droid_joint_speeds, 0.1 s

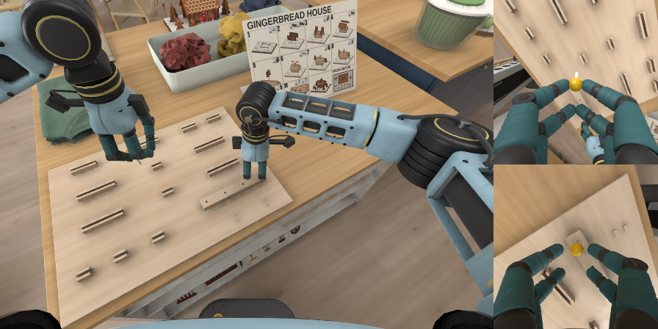R joints 75 17 -88 85 -104 86 68, 473 -18 62, 0 0 -100, -100 0 0, 30, tips 19 -23 131, 19 23 131, -19 23 131, -19 -23 131. L joints 84 57 -68 121 96 -106 -116, 397 204 240, 1 0 -100, 100 0 1, 13, tips 18 15 131, 19 -15 131, -19 -7 129, -19 7 128. Torso joints 731. Base. Head 0 55. Camera 126 1 580, 57 0 -82, 0 -100 0

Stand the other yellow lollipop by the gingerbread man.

[0.00, 0.00, 0.00, 0.00, 0.00, 0.00, 0.00, 0.80, 0.000, 0.000, -0.010, 0.000, -0.013, -0.010, 0.000, -0.008, -0.010, 0.000, 0.013, -0.010, 0.00, 0.00, 0.00, 0.00, 0.00, 0.00, 0.00, 1.00, 0.000, 0.000, 0.000, 0.000, 0.000, 0.000, 0.000, 0.000, 0.000, 0.000, 0.000, 0.000, 0.000, 0.000, 0.000, 0.00, 0.00, 0.00]
